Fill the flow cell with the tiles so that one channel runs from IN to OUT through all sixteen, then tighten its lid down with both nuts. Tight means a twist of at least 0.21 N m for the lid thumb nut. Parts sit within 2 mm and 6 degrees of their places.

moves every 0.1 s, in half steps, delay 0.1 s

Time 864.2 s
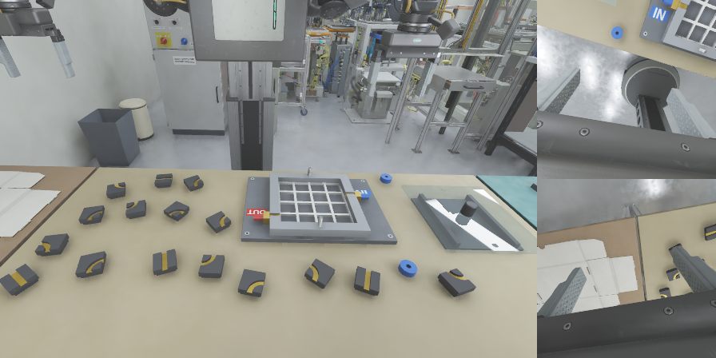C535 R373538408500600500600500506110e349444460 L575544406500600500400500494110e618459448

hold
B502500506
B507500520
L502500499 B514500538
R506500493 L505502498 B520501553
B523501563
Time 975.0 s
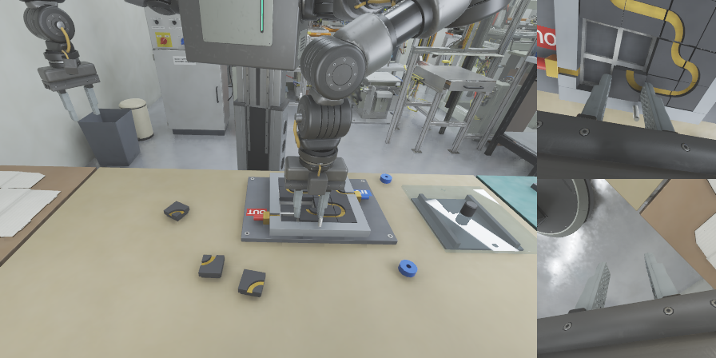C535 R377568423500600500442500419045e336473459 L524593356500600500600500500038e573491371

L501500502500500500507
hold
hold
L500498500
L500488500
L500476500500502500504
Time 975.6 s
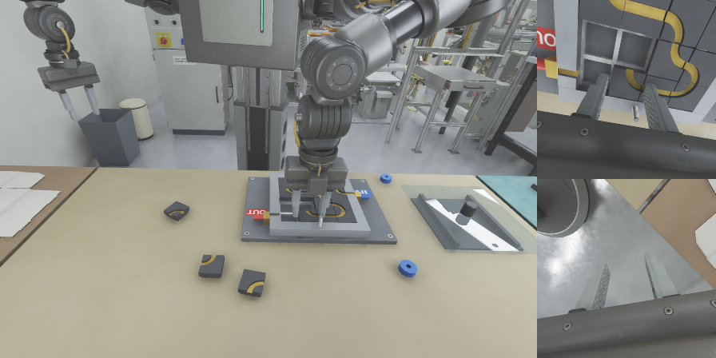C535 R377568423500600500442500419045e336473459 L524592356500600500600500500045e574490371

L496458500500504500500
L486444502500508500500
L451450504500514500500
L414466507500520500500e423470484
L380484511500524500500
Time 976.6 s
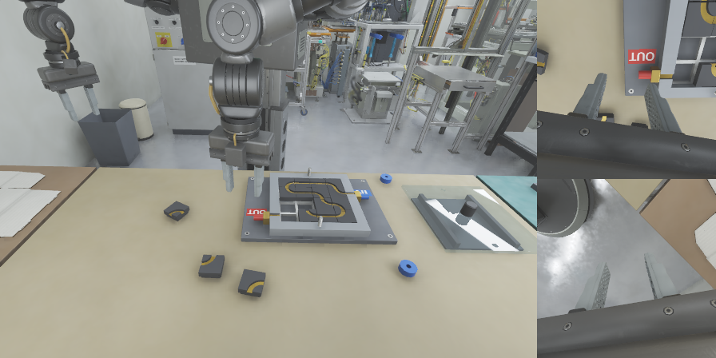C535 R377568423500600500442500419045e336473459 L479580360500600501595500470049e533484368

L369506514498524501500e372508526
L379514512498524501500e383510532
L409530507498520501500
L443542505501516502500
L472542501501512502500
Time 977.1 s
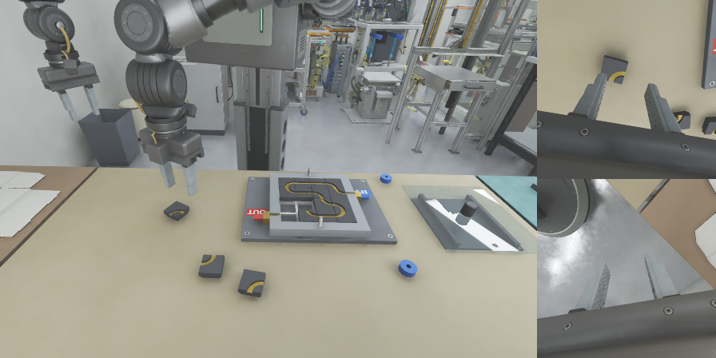C535 R377568423500600500442500419045e336473459 L452586363500600501588500452049e506489375

L493532499498506501500
L499518498498502501500
hold
hold
hold
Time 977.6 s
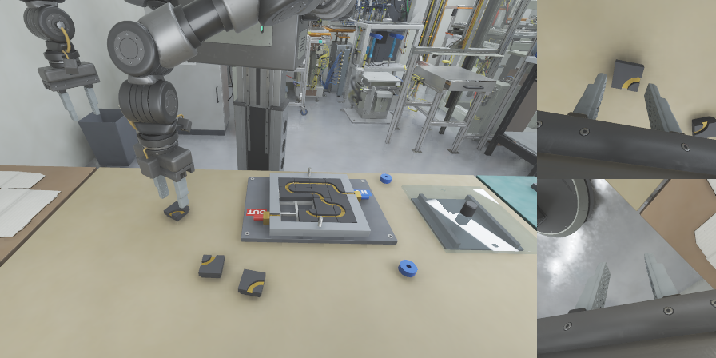C535 R377568423500600500442500419045e336473459 L451590363500600501586500450049e504492376

L502510499500498500500
L504522498500496500500
L502528499500496500500
L502524499
L500518500
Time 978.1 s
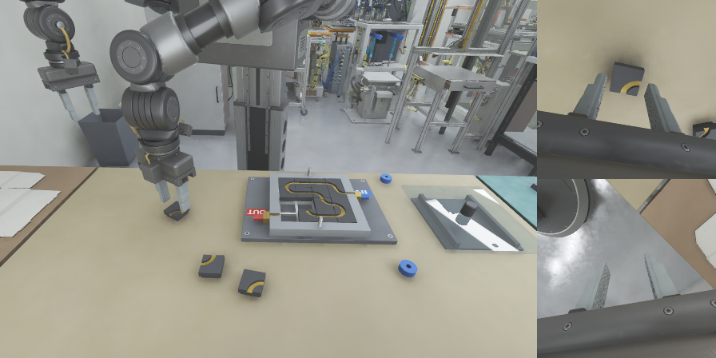C535 R377568423500600500442500419045e336473459 L451595362500600501587500451049e503496376

L500512500498500501478
hold
hold
hold
L500498500
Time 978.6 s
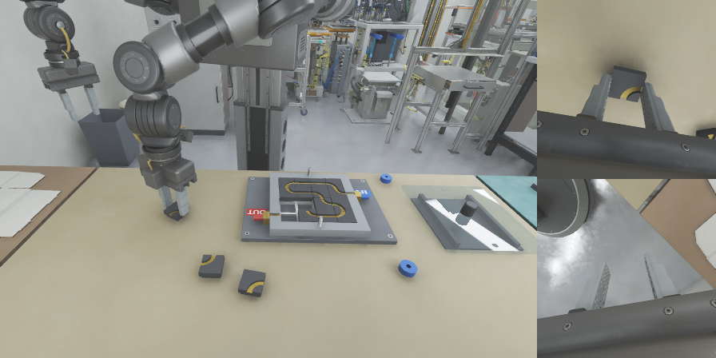C535 R377568423500600500442500419045e336473459 L451597362500600500587500451038e503497376

L500490500
L500476500
L503456501500506500500
L509438500500516500500
L534428503502530499500
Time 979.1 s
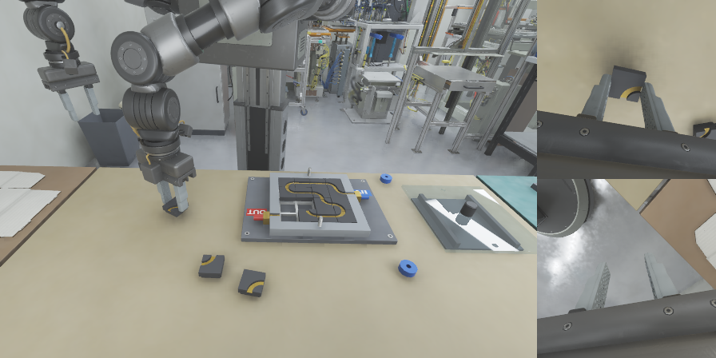C535 R377568423500600500442500419045e336473459 L451591362500600500586500449038e505490375

L564428502502540499500
L600452504500546500500
L627478505500548500500e614452476
L643496507502546499500e623464481
L645500506502546499500
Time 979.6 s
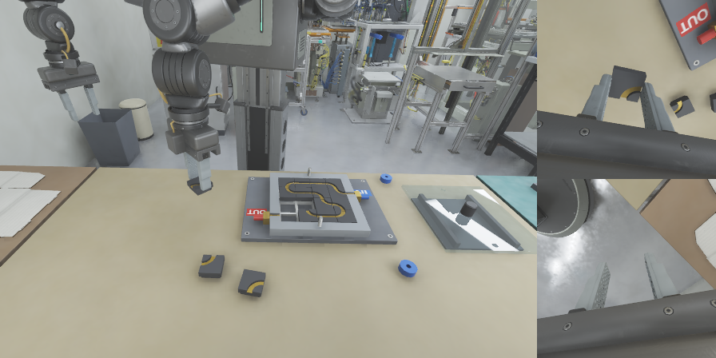C535 R377568423500600500442500419045e336473459 L474578363500600499561500421038e530476370

L641500508502546499500
L638500507502548499500e630494502
L634500507502548499500e635506509
L623504507500546500500e625518515
L603510505499540498500e601526517
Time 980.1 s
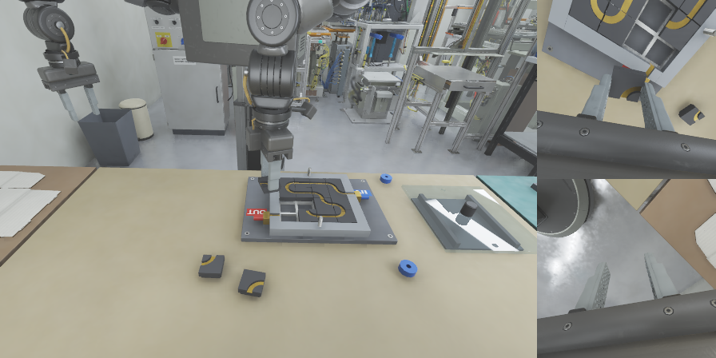C535 R377568423500600500442500419045e336473459 L512579365499600500519500402038e564476371

L579518505499534498500
L545522502502524499500
L521522502502514499500e521524502
L506514499e511520500
hold
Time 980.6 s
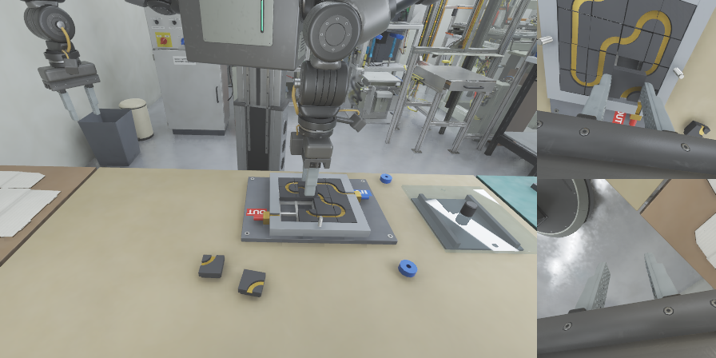C535 R377568423500600500442500419045e336473459 L524583366500600501500501400038e576482373

hold
hold
L498512501498500501500
L498524501
L500534500
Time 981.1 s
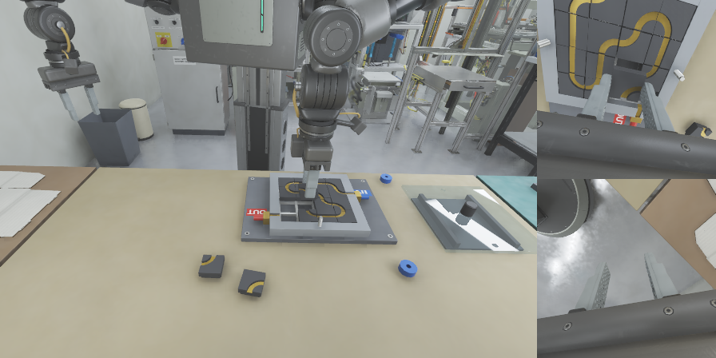C535 R377568423500600500442500419045e336473459 L524586366500600500500500400038e575484373

L500532500
L500528500
L501520502
L501512502
L500506500
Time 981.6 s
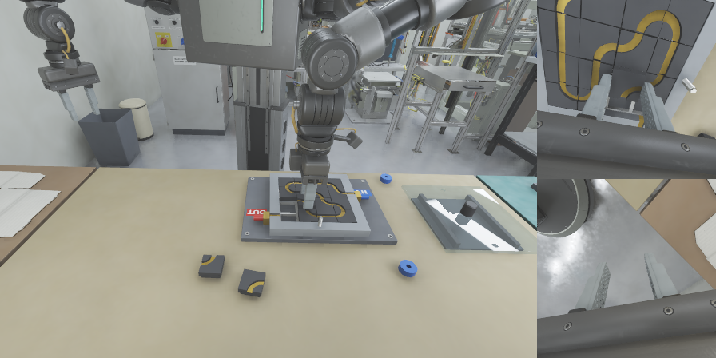C535 R377568423500600500442500419045e336473459 L524592366500600500500500400038e575488372

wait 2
L500500500
hold
L500500500499500498510
L500500500499500498507
hold
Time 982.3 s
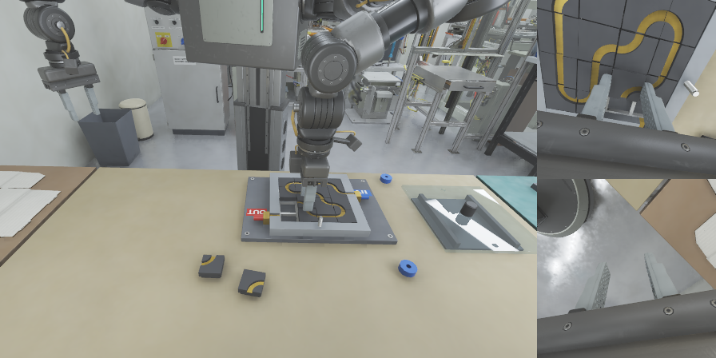C535 R377568423500600500442500419045e336473459 L524593366500600500500500400039e574489372

hold
L500498500
L500490500
L500478500500502500504
L500458500
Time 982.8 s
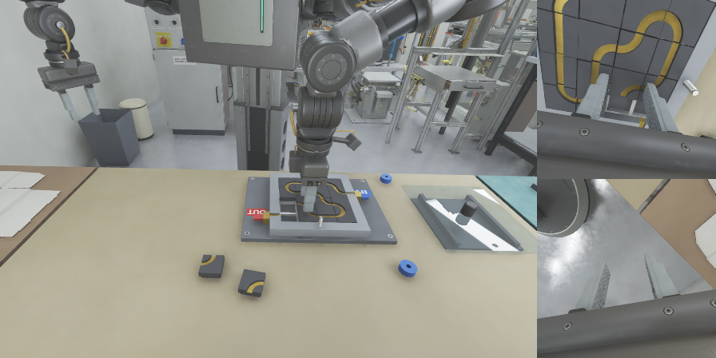C535 R377568423500600500442500419045e336473459 L524591366500600500500500400045e574487372

L495446493500504500500
L478450464500506500500
L459464431500508500500e454474490
L442482403502508499500e427486482
L435494387500510500500e411496480
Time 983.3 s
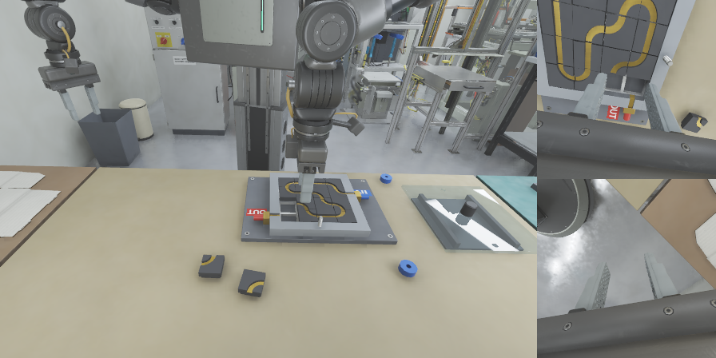C535 R378568423500600500442500419045e336473459 L517580353500600500494500400049e566480371

L432500384500510500500
L432500384498510501500
L437506392498508501500
L443516400498508501500e385548496
L459534426497508499500e400560502
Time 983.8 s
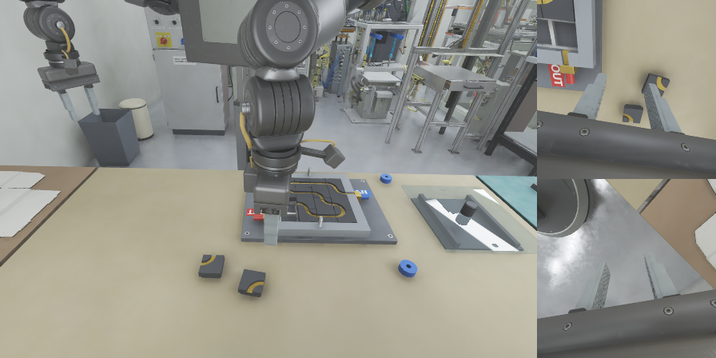C535 R377568423500600500442500419045e336473459 L501581327500600500487500401049e538486367

L473546453497508499500e425564504
L487544475e455554502
L499532492498502501500e481536502
Re500500500 L502518499e498518501
hold
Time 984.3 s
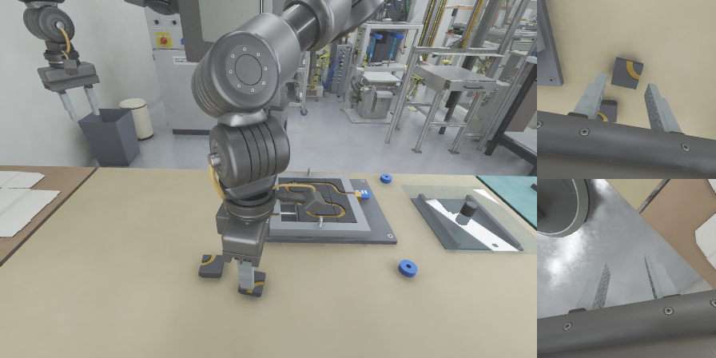C535 R377568422500600500442500419045e336472458 L496590318500600500482500402049e526498368

hold
hold
L500512500502502499500
L502524499
L502528499
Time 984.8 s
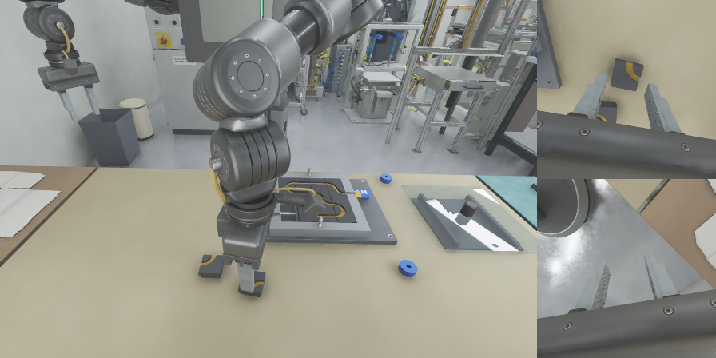C535 R377568423500600500442500419045e336473459 L496592318500600500481500402049e525500369

L500524500
L500520500
L500512500500500500478
hold
hold
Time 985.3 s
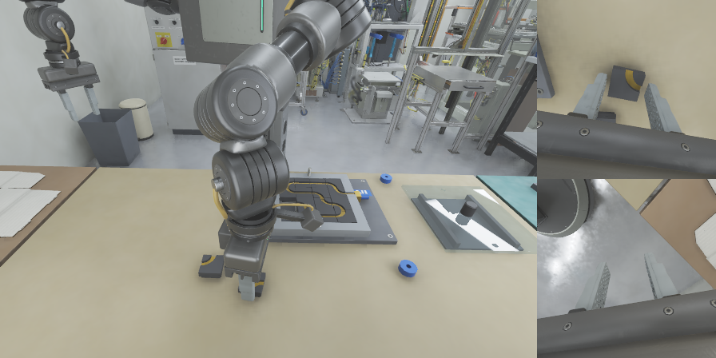C535 R377568423500600500442500419045e336473459 L496597318500600500481500402044e523503369

hold
hold
L500490500
L500480500
L500460500500498500500
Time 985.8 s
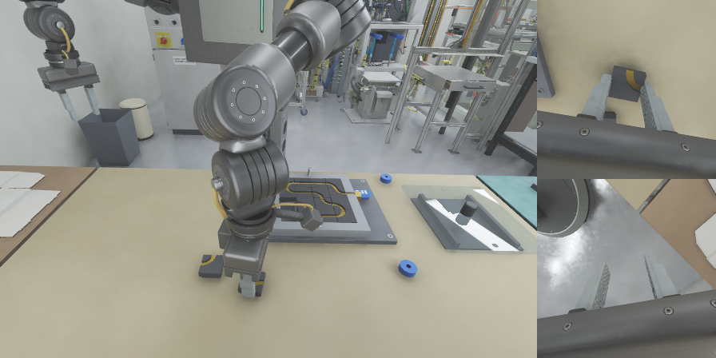C535 R377568423500600500442500419045e336473459 L496594318500600500482500402038e524502369

L502444505500496500500
L510430522500494500500
L517430545500492500500
L529446577500490500500
L539470603502490499500
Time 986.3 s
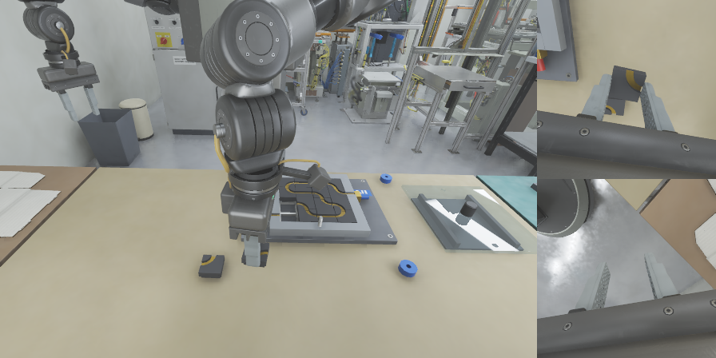C535 R377568423500600500442500419045e336473459 L499580326500600499487499401038e540488367

L545488618503492501500
L547496621503492501500
L543502619502490499500
L538504608502490499500
L531512587502492499500e543504509
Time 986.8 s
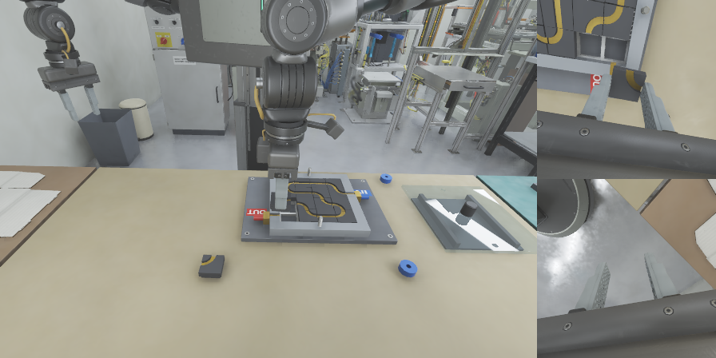C535 R377568423500600500442500419045e336473459 L510578355500600499495499400038e564486369

L526520569503492501500
L517524543
L508522523502496499500
L503514507
hold
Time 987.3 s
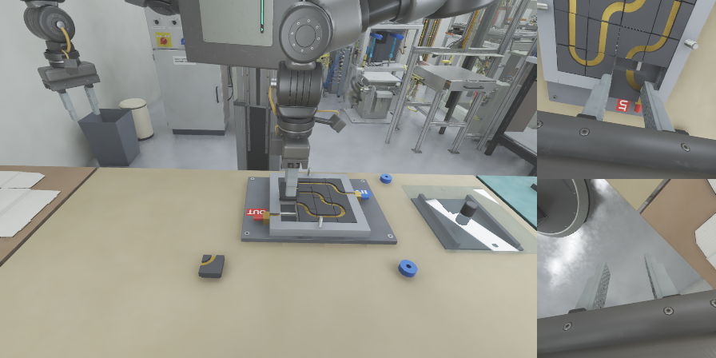C535 R377568422500600500442500419045e336473459 L514583366500600500500500400038e569489370

hold
hold
L501514502
L501528502
L500534500
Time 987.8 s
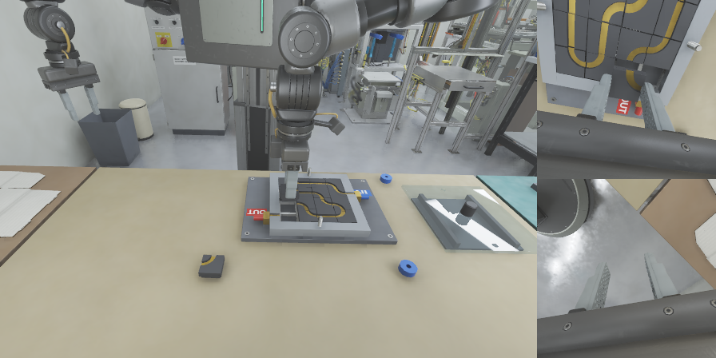C535 R377568423500600500442500419045e336473459 L514587366500600500500500400038e568491370

L500532500
L500528500
L500520500
L500512500
L498506501
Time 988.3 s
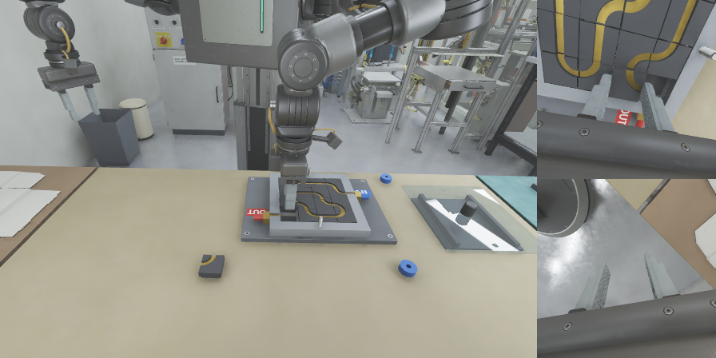C535 R377568423500600500442500419045e336473459 L514593366500600500500500400038e568496369

hold
L500502500
hold
hold
L501500502500500500510
L501500502500500500507
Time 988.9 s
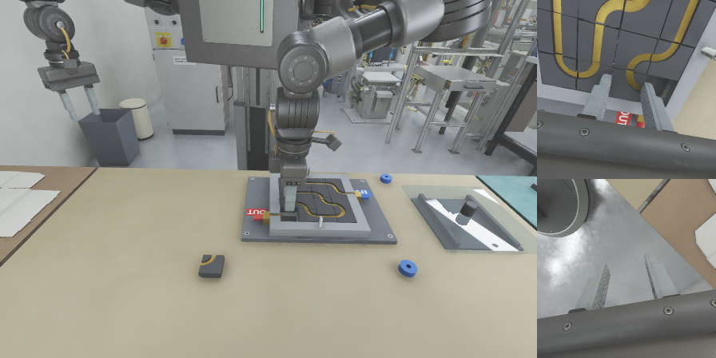C535 R377568423500600500442500419045e336473459 L514593366500600500500500400038e568496369

hold
L500500500
L500498500
L500490500
L500478500500500500504
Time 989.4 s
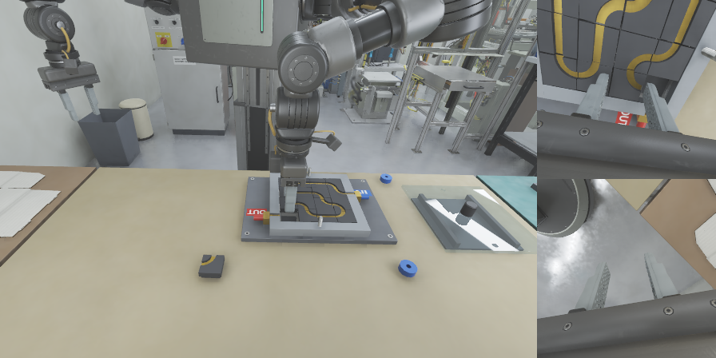C535 R377568423500600500442500419045e336473459 L514592366500600500500500400045e568496370

L497460499
L493446494
L474450470
L448462442e448470490
L425482419500500500500e417482486
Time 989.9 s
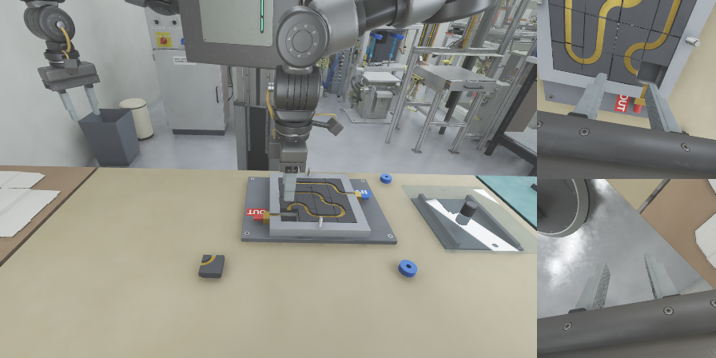C535 R378568423500600500442500419045e336473459 L509581360500600500500500400049e563488369

L413494407
L409500402
L409500402
L416506408
L425516419
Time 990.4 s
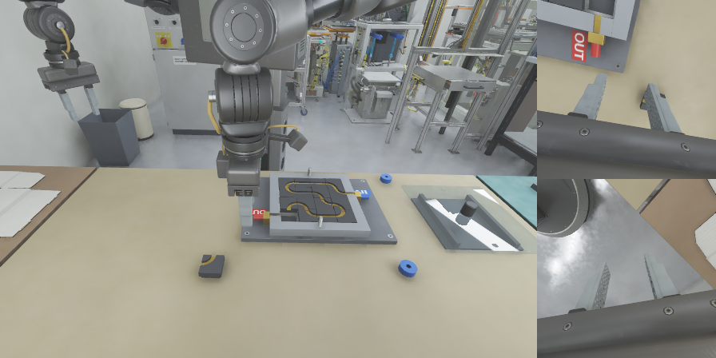C535 R377568423500600500442500419045e336473459 L486581336500600501500501400049e533489368

L445532439
L463544460
L484544479
L496532491
L501518497
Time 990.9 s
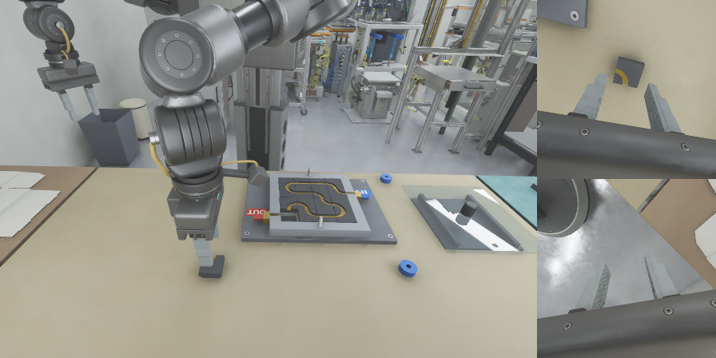C535 R377568423500600500442500419045e336473459 L478590326500600501500501400049e514499372

hold
hold
hold
L500512500500502500500
L500522500500504500500
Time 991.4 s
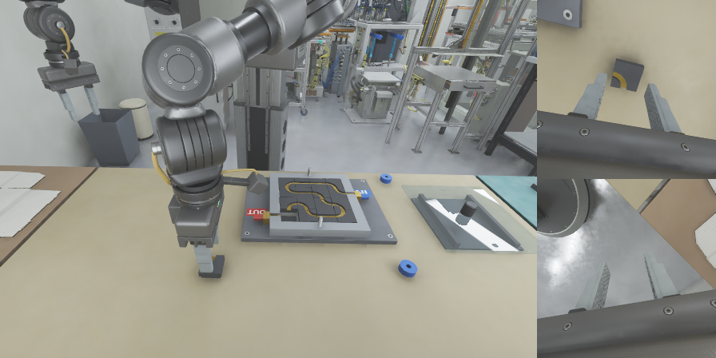C535 R377568423500600500442500419045e336473459 L478591326500600500499500400049e514500372

L501528502
L500524500
L500518500
L500512500500500500478
hold
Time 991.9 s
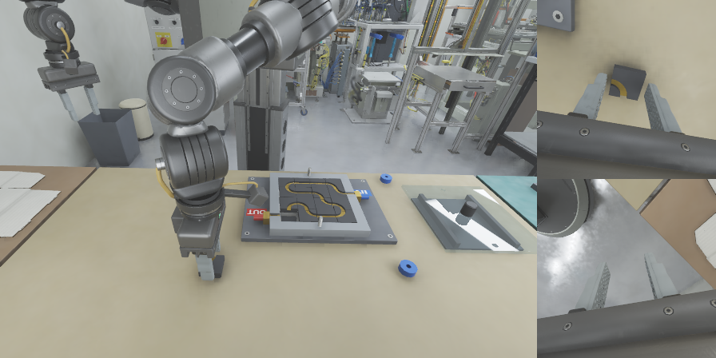C535 R377568423500600500442500419045e336473459 L478596326500600500498500400049e512504373

hold
hold
hold
L500492500
L500480500
L500462500
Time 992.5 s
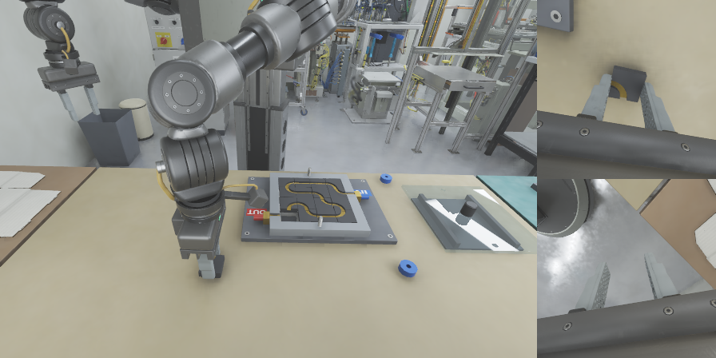C535 R377568423500600500442500419045e336473459 L478596326500600500498500400038e513503372

L503448503
L515434513
L531430526
L559444546
L584466566
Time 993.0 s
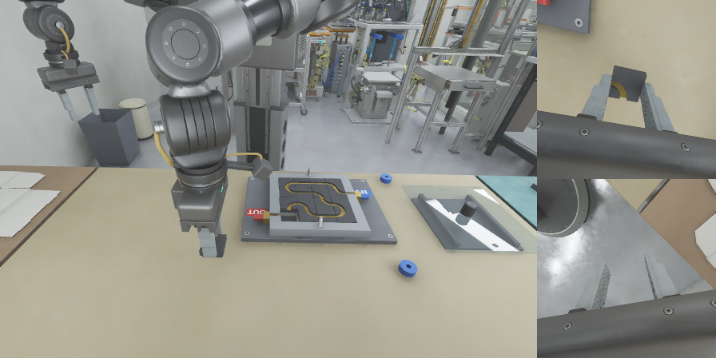C535 R377568423500600500442500419045e336473459 L484580331500600499498499400038e528490368

L597486577503498501500
L598496579
L590502576502498499500
L580506568
L563514555
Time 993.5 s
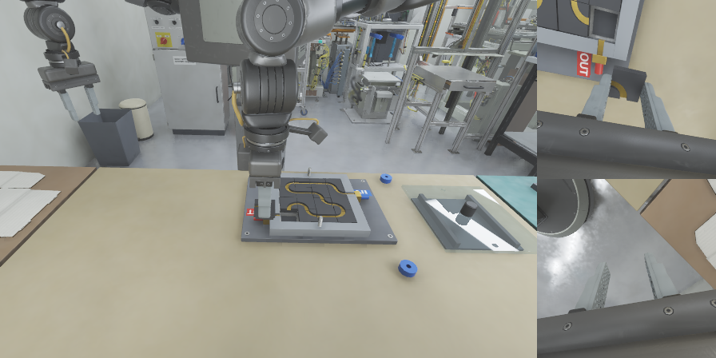C535 R378568423500600500442500419045e336473459 L505578348500600499499499400038e560487368

L549520542e548506510
L531524526502498499500
L514520511
L504514505
hold
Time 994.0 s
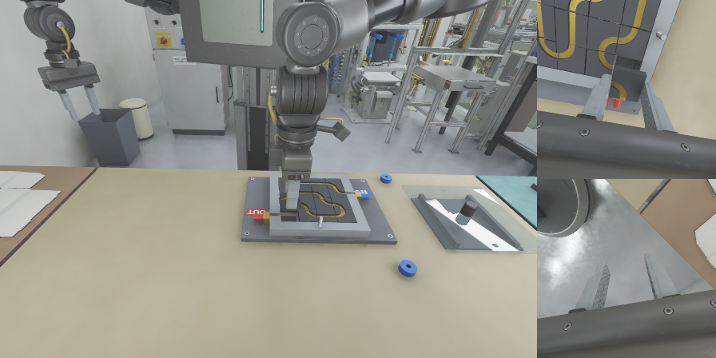C535 R377568423500600500442500419045e336473459 L514583356500600500500500400038e567489370

hold
hold
L500512500
L500524500
L500532500
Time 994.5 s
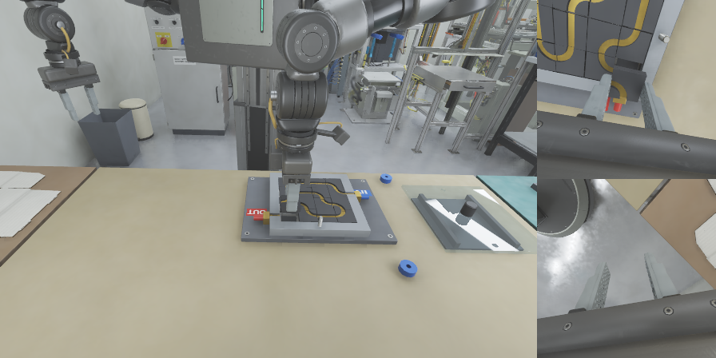C535 R377568423500600500442500419045e336473459 L514587356500600500500500400038e567491369

L500532500
L500528500
L500520500
L501512502
L500506500
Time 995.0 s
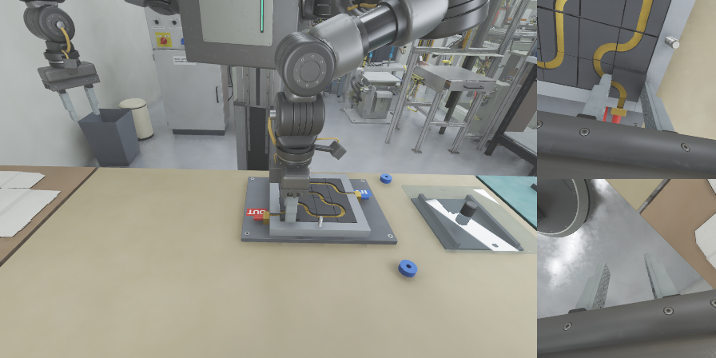C535 R377568423500600500442500419045e336473459 L514592356500600500500500400038e566495369

hold
hold
L501500502
hold
L500500500500500500510
L500500500500500500507
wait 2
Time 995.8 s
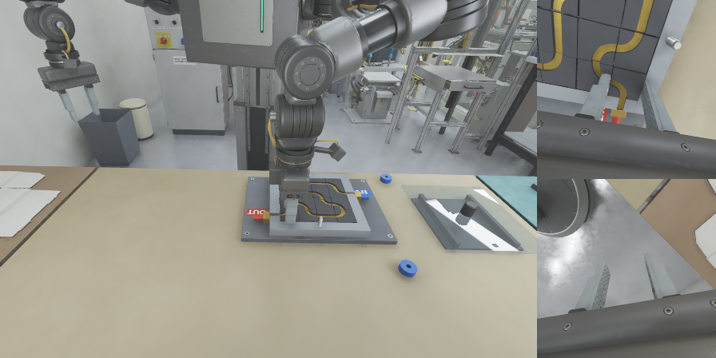C535 R377568423500600500442500419045e336473459 L514593356500600500500500400048e566496369

L500498500
L502490499
L502478499
L503460501
L507446501
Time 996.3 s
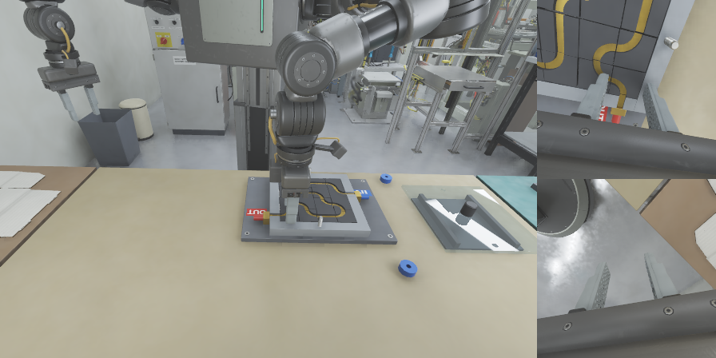C535 R377568423500600500442500419045e336473459 L514590356500600500500500400045e567493369

L538450503
L574464505
L607480505
L625494506e608490547
L634500507e607494556
